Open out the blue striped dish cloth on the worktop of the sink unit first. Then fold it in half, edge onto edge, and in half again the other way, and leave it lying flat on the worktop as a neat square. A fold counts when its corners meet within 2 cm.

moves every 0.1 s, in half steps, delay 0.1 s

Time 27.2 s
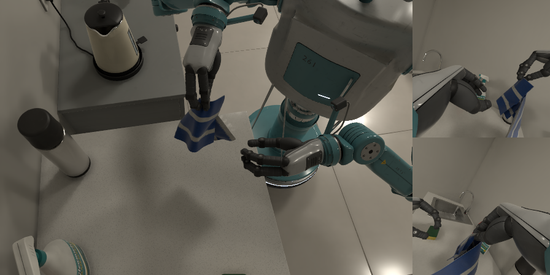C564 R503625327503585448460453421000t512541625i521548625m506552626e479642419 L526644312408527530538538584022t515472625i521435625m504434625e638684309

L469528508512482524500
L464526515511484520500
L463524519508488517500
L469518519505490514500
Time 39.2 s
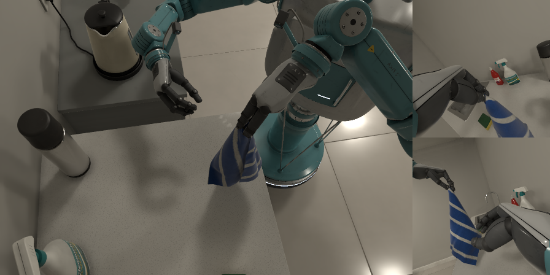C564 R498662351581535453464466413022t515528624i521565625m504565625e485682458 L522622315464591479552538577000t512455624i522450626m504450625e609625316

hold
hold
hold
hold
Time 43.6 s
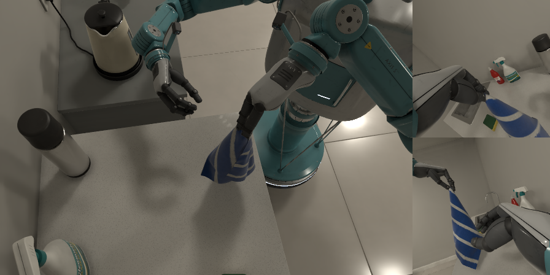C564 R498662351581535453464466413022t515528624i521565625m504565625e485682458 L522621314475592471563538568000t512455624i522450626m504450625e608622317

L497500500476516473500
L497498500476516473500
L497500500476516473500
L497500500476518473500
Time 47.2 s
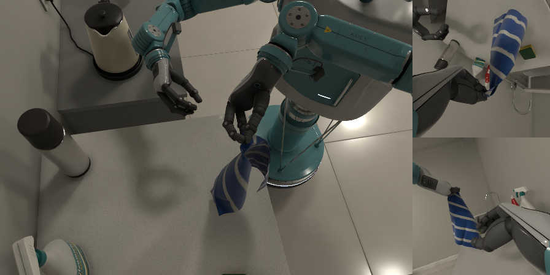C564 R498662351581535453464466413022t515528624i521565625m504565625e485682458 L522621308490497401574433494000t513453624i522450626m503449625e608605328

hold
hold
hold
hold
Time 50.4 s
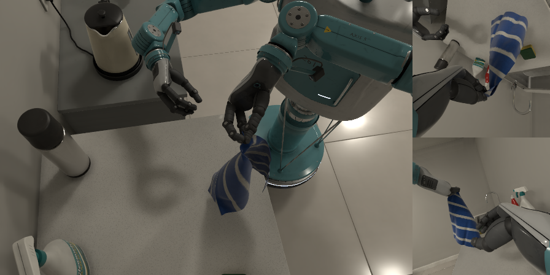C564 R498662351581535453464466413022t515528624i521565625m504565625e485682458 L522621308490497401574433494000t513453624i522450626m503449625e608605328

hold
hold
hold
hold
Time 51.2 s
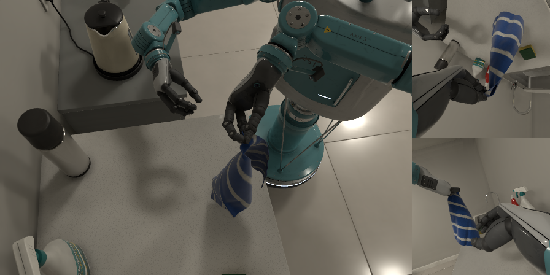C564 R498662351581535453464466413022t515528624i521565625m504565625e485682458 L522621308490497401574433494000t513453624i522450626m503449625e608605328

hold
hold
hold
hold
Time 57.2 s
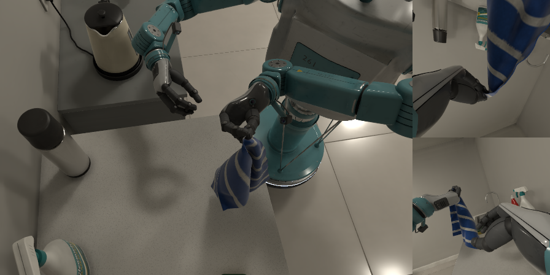C564 R498662351581535453464466413022t515528624i521565625m504565625e485682458 L523622310505443418597483518000t513453624i522449626m503449625e602619324

hold
hold
hold
hold
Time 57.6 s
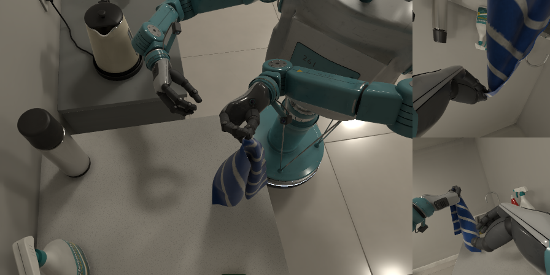C564 R498662351581535453464466413022t515528624i521565625m504565625e485682458 L523622310505443418597483518000t513453624i522449626m503449625e602619324

hold
hold
hold
hold
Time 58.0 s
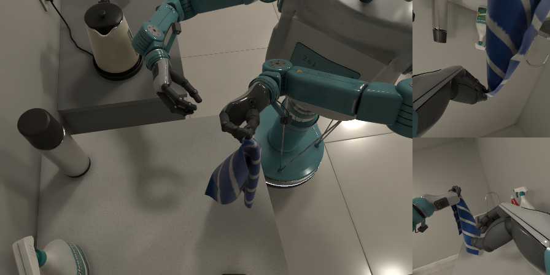C564 R498662351581535453464466413022t515528624i521565625m504565625e485682458 L523622310505443418597483518000t513453624i522449626m503449625e602619324

hold
hold
hold
hold
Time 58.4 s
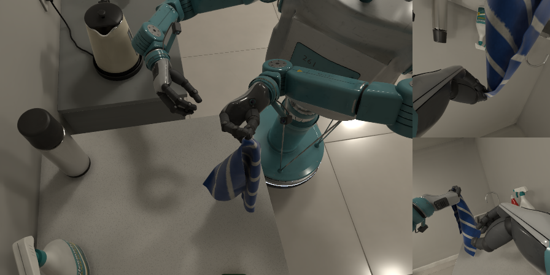C564 R498662351581535453464466413022t515528624i521565625m504565625e485682458 L523622310505443418597483518000t513453624i522449626m503449625e602619324

hold
hold
hold
hold
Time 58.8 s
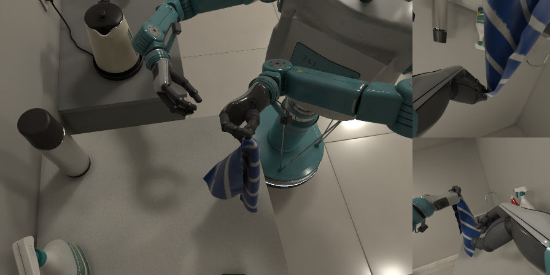C564 R498662351581535453464466413022t515528624i521565625m504565625e485682458 L523622310505443418597483518000t513453624i522449626m503449625e602619324

L500500500506498497500
L500500500510496493500e500510494
L499498501514494489500
L500498500519492485500
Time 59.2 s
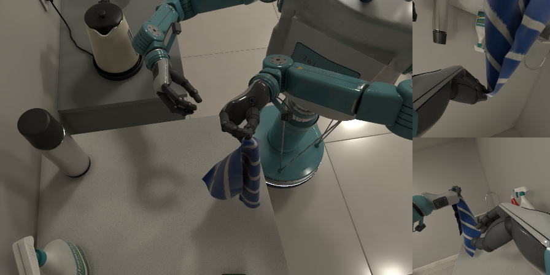C564 R498662351581535453464466413022t515528624i521565625m504565625e485682458 L523622310505449414595477520000t513453624i522449626m503449625e602620324

L499496501521492485500
L499498501521492485500
L499498499521492485500
L499498499521492485500
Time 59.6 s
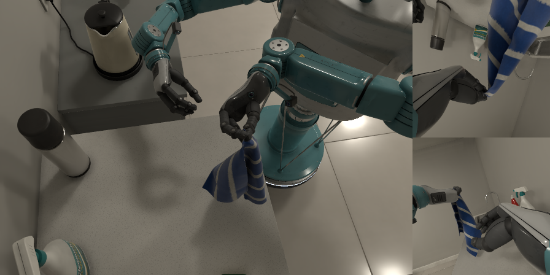C564 R498662351581535453464466413022t515528624i521565625m504565625e485682458 L522622309505462408591463520000t513453624i522449626m503449625e601619325

L500496500521490485500
L500496500520490483500
L499498499522492482500
L497498500521492485500
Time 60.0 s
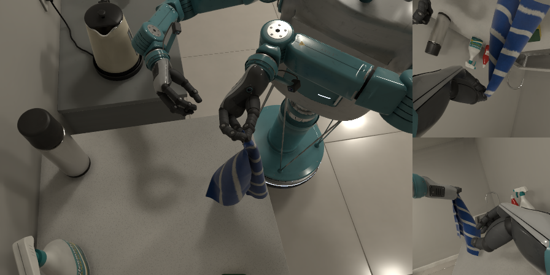C564 R498662351581535453464466413022t515528624i521565625m504565625e485682458 L522622309508476403584449519000t513453624i522449626m503449625e599617327

L497498500517492489500
L500500500513494490500
L500500500e497492508
hold
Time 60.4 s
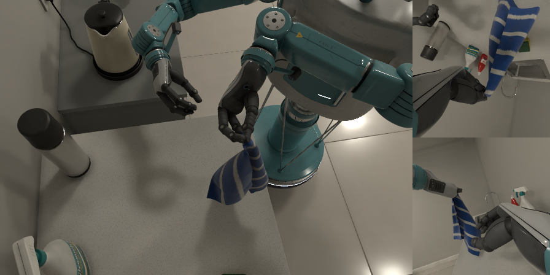C564 R498662351581535453464466413022t515528624i521565625m504565625e485682458 L522622309510485402579441517000t513453624i522449626m503449625e598617330

hold
hold
hold
hold
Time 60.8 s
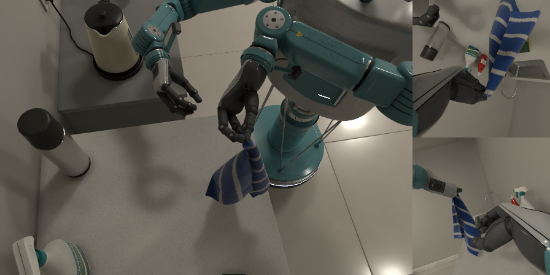C564 R498662351581535453464466413022t515528624i521565625m504565625e485682458 L522622309510485402579441517000t513453624i522449626m503449625e598616330

hold
hold
hold
hold
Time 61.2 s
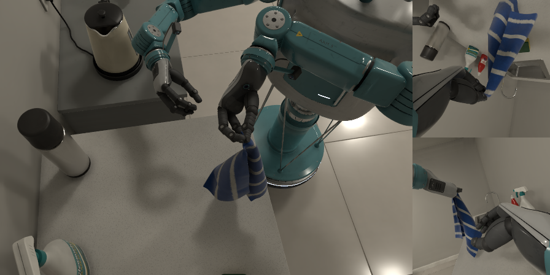C564 R498662351581535453464466413022t515528624i521565625m504565625e485682458 L522622309510485402579441517000t513453624i522449626m503449625e598616330

hold
hold
hold
hold
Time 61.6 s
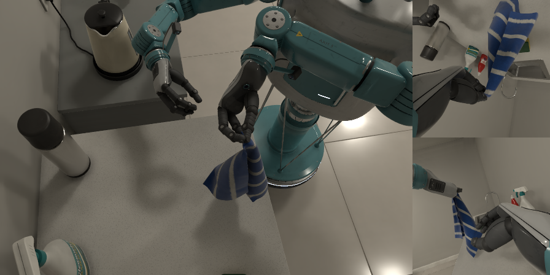C564 R498662351581535453464466413022t515528624i521565625m504565625e485682458 L522622309510485402579441517000t513453624i522449626m503449625e598616330

hold
hold
hold
hold
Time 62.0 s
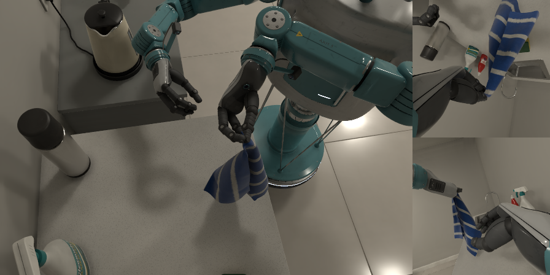C564 R498662351581535453464466413022t515528624i521565625m504565625e485682458 L522622309510485402579441517000t513453624i522449626m503449625e598616330

hold
hold
hold
hold
hold
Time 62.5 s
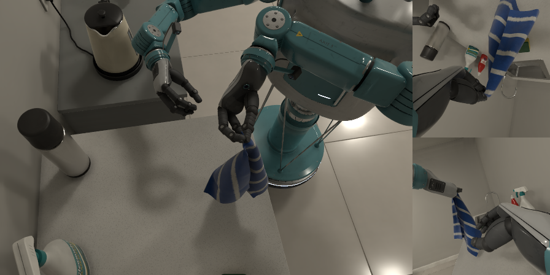C564 R498662351581535453464466413022t515528624i521565625m504565625e485682458 L522622309510485402579441517000t513453624i522449626m503449625e598616330

hold
hold
hold
hold
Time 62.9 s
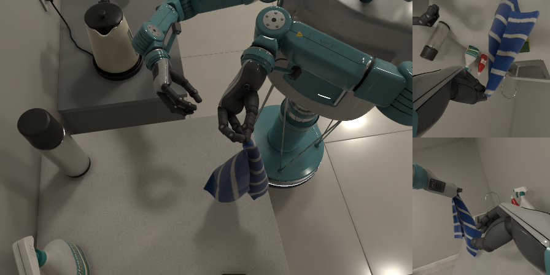C564 R498662351581535453464466413022t515528624i521565625m504565625e485682458 L522622309510485402579441517000t513453624i522449626m503449625e598616330

hold
hold
hold
hold
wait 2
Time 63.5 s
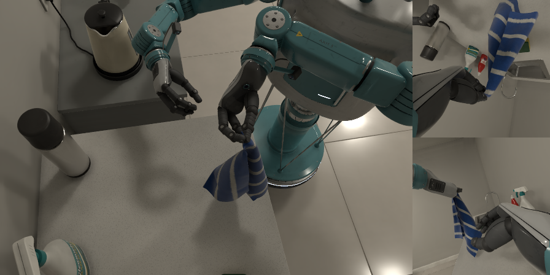C564 R498662351581535453464466413022t515528624i521565625m504565625e485682458 L522622309510485402579441517000t513453624i522449626m503449625e598616330

hold
hold
hold
hold
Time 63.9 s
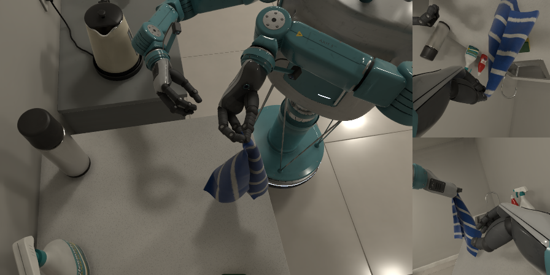C564 R498662351581535453464466413022t515528624i521565625m504565625e485682458 L522622309510485402579441517000t513453624i522449626m503449625e598616330

hold
hold
hold
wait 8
R512506489500504497500
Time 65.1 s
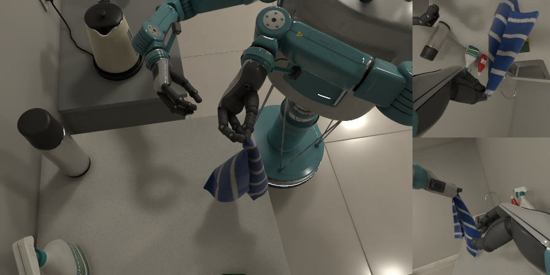C564 R498662351581535453464466413022t515528624i521565625m504565625e485682458 L522622309510485402579441517000t513453624i522449626m503449625e598616330

R523514478502510493500
R537522464502518487500
R545526454500522483500
R542524457500522483500
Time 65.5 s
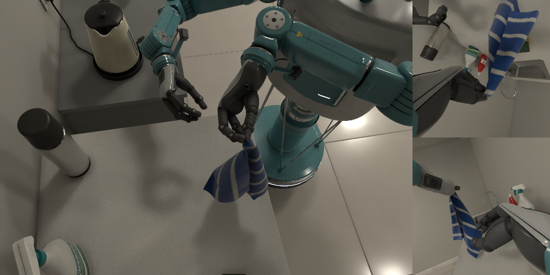C564 R503666345578530446454470417022t515528624i521565625m504565625e485683458 L522622309510485402579441517000t513453624i522449626m503449625e598616330

R535520464502518487500
R534520469502516487500e495498486
R539520468502514487500e519546471
R540520464500516486500e547590457
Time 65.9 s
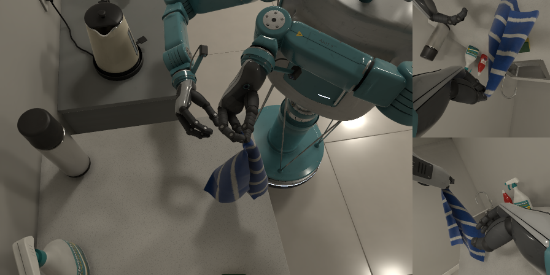C564 R511670337574523436441476423022t515528624i521565625m504565625e485685455 L522622309510485402579441517000t513453624i522449626m503449625e598616330

R535518461500520486500e567604449
R530518462499520487500
R529516464497518489500
R527514465497516489500
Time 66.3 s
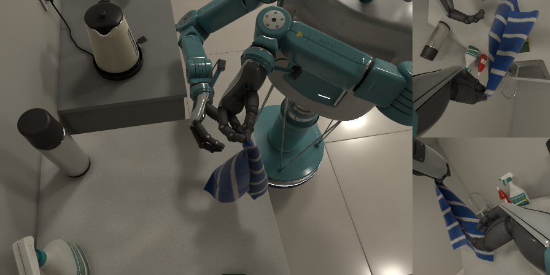C564 R518673328567515427430482431022t515528624i521565625m504565625e500705444 L522622309510485402579441517000t513453624i522449626m503449625e598616330

R526512467497514489500
R522512474499512493500
R516508482499508496500
R509504492
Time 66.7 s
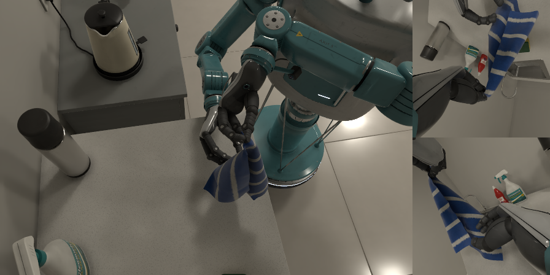C564 R523676322561510421422486439022t515528624i521565625m504565625e513714436 L522622309510485402579441517000t513453624i522449626m503449625e598616330

hold
hold
R503500494
R509500489
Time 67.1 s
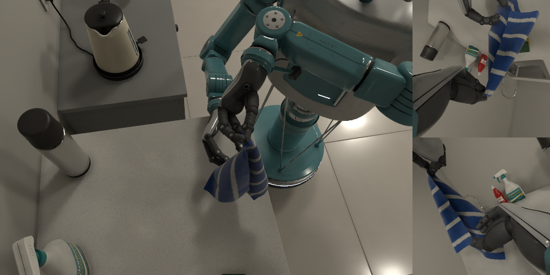C564 R524676321560509421422486439022t515528624i521565625m504565625e514714435 L522622309510485402579441517000t513453624i522449626m503449625e598616330

R512500483499500499500
R514502480
R517502481
R520500483
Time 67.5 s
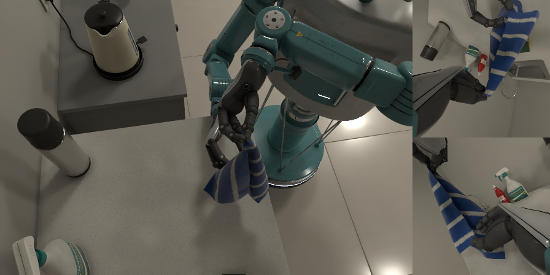C564 R527676317560508421422486439022t515528624i521565625m504565625e517715431 L522622309510485402579441517000t513453624i522449626m503449625e598616330

R519500485
R517500486
R513500490
R510500493
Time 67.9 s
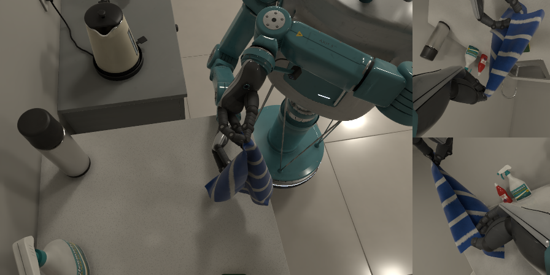C564 R531676314560508420422486439022t515528624i521565625m504565625e521716428 L522622309510485402579441517000t513453624i522449626m503449625e598616330

hold
hold
R500500500
hold
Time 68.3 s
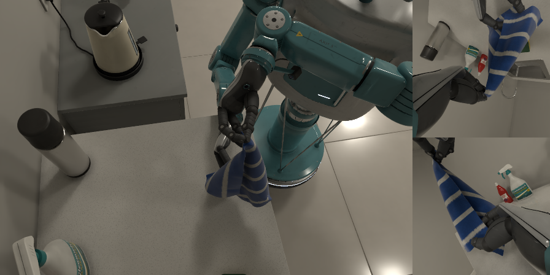C564 R531676313560508421422486439022t515528624i521565625m504565625e521716427 L522622309510485402579441517000t513453624i522449626m503449625e598616330

hold
hold
hold
hold
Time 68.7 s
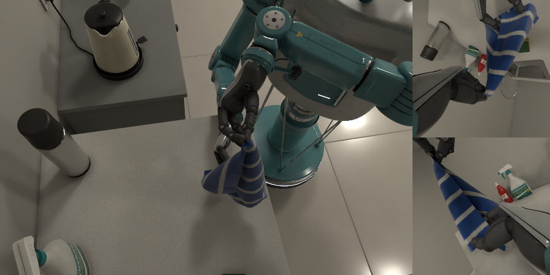C564 R531676313560508420422486439022t515528624i521565625m504565625e521716427 L522622309510485402579441517000t513453624i522449626m503449625e598616330

hold
hold
hold
hold
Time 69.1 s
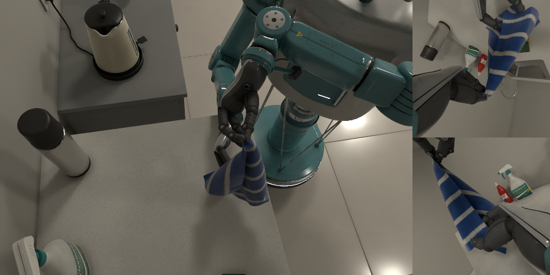C564 R531676313560508420422486439022t515528624i521565625m504565625e521716427 L522622309510485402579441517000t513453624i522449626m503449625e598616330

hold
hold
hold
hold
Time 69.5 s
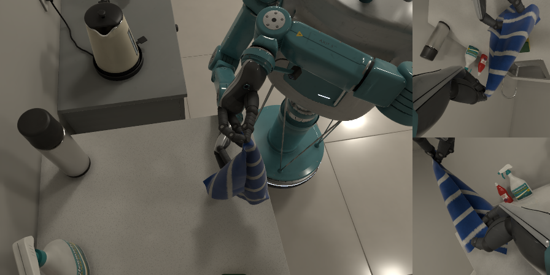C564 R531676313560508420422486439022t515528624i521565625m504565625e521716427 L522622309510485402579441517000t513453624i522449626m503449625e598616330

hold
hold
hold
hold
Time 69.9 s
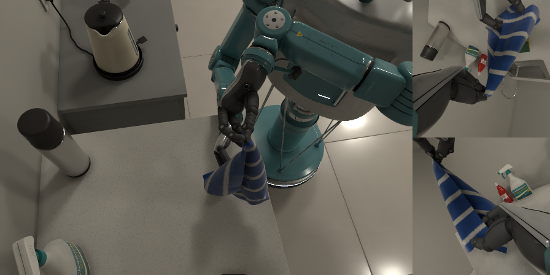C564 R531676313560508420422486439022t515528624i521565625m504565625e521716427 L522622309510485402579441517000t513453624i522449626m503449625e598616330

hold
hold
hold
hold
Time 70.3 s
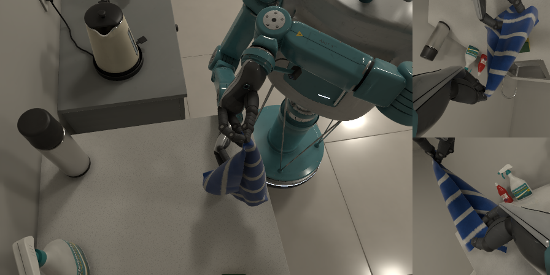C564 R531676313560508420422486439022t515528624i521565625m504565625e521716427 L522622309510485402579441517000t513453624i522449626m503449625e598616330

hold
hold
hold
hold
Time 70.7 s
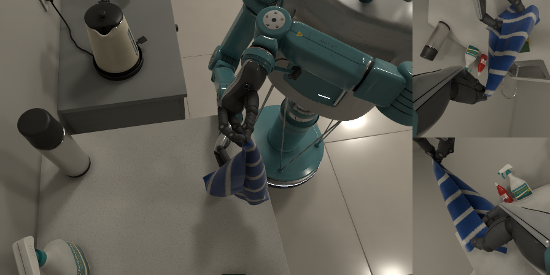C564 R531676313560508420422486439022t515528624i521565625m504565625e521716427 L522622309510485402579441517000t513453624i522449626m503449625e598616330

hold
hold
hold
R497500503
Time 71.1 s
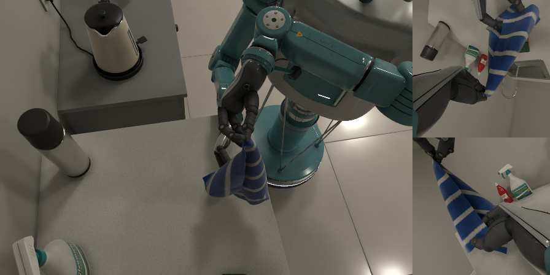C564 R531676313560508420422486439022t515528624i521565625m504565625e521716427 L522622309510485402579441517000t513453624i522449626m503449625e598616330

R493500504t500502500i500498500m500498500
R490502504t500504500i500496500m500495500
R490502504t500504500i500496500
Rt500504500i500496500m500495500
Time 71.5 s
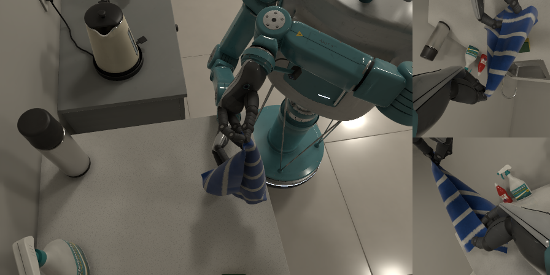C564 R529676314560508420422486439015t515531624i521562625m504561625e520716429 L522622309510485402579441517000t513453624i522449626m503449625e598616330

Rt500504500i500495500m500495500
Rt500504500i500495500m500495500
Rt500504500i500495500m500495500
Rt500504500i500495500m500495500
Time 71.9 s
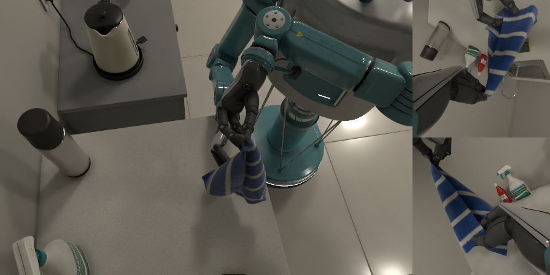C564 R529676314560508420422486439005t515536624i521556625m504555625e520716429 L522622309510485402579441517000t513453624i522449626m503449625e598616330

Rt500504500i500495500m500495500
Rt500504500i500495500m500495500
Rt500504500i500494499m500495500
Rt500506500m500495500
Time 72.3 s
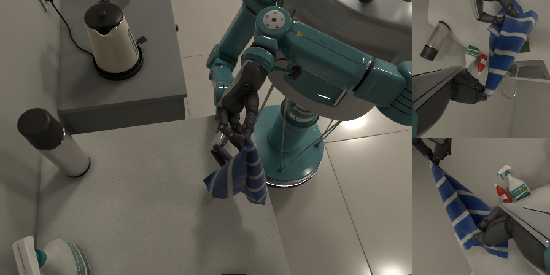C564 R529676314560508420422486439000t515538625i521552626m504550626e520716429 L522622309510485402579441517000t513453624i522449626m503449625e598616330

Ri500495498
Rt501518493i498487495m501493496
Rt504533484i497478489m501488493
Rt506543475i496470484m502484490
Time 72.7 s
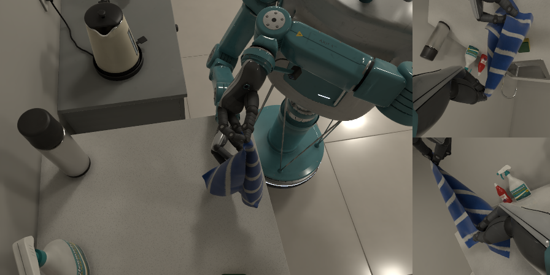C564 R529676314560508420422486439000t515538625i521550625m506549626e520716429 L522622309510485402579441517000t513453624i522449626m503449625e598616330

hold
hold
Rt506543475i496473484
hold
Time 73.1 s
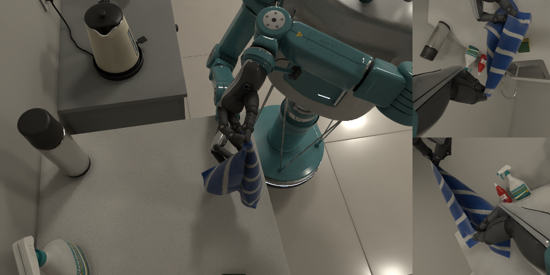C564 R529676314560508420422486439000t515539625i521548625m504547626e520716429 L522622309510485402579441517000t513453624i522449626m503449625e598616330

hold
Rt506542476
hold
hold
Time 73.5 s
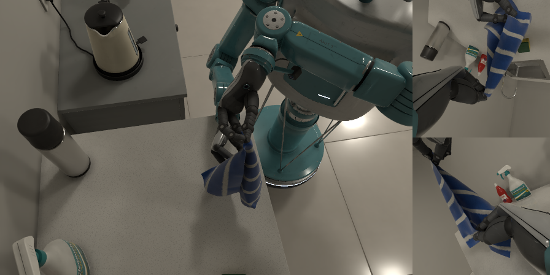C564 R529676314560508420422486439000t515540625i521548625m504547625e520716429 L522622309510485402579441517000t513453624i522449626m503449625e598616330

hold
hold
hold
hold
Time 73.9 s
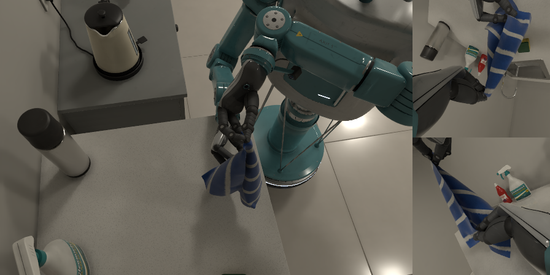C564 R529676314560508420422486439000t515540625i521548625m504547625e520716429 L522622309510485402579441517000t513453624i522449626m503449625e598616330

hold
hold
hold
hold
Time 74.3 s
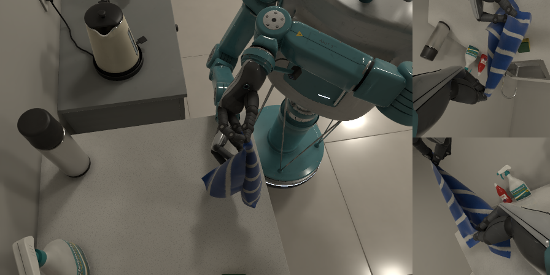C564 R529676314560508420422486439000t515540625i521548625m504547625e520716429 L522622309510485402579441517000t513453624i522449626m503449625e598616330

hold
hold
hold
hold
hold
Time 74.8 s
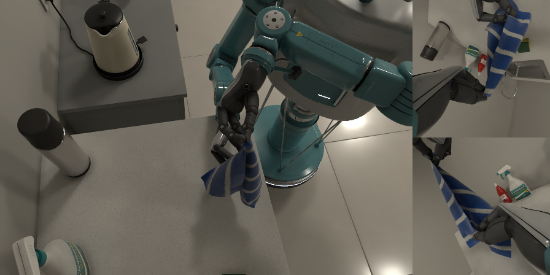C564 R529676314560508420422486439000t515540625i521548625m504547625e520716429 L522622309510485402579441517000t513453624i522449626m503449625e598616330

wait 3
R494496506501500501500 L503500497506496503500
R490492510501498504500 L507498496511490509500
R483486514504496507500 L511496495517484514500e498490510
R478484518507494507500 L516498493521480516500e501482513
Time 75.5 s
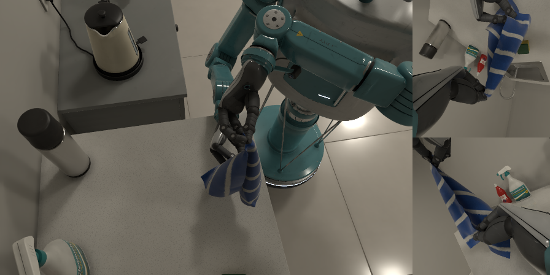C564 R528675316561510421423485439000t515540625i521548625m504547625e516714430 L523622308516491402581444518000t513453624i522449626m503450625e597616331

R477482519507494507500 L519496493524480519500e498486510
R477480519506494509500 L519496493525480520500e501488507
R476482518507494507500 L519496490524478519500e504484510
R476482518507494507500 L519496490524478519500e508480509
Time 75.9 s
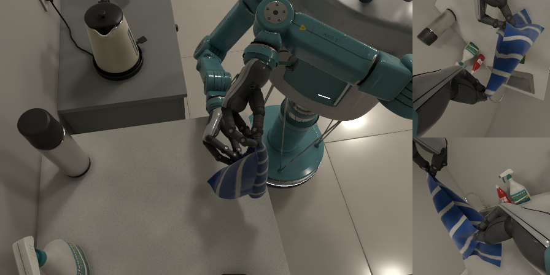C564 R523672320563518424426484435000t515540625i521548625m504547625e505708433 L528622307530511405585452522000t513454624i522450626m503450625e598612333

R477480519506494509500 L517496492525478520500e508480509
R480480519506494509500 L519496493525478520500e508480509
R480480517507494507500 L517496495522480520500e508482506
R480480517508492509500 L517498495522480520500e508488500
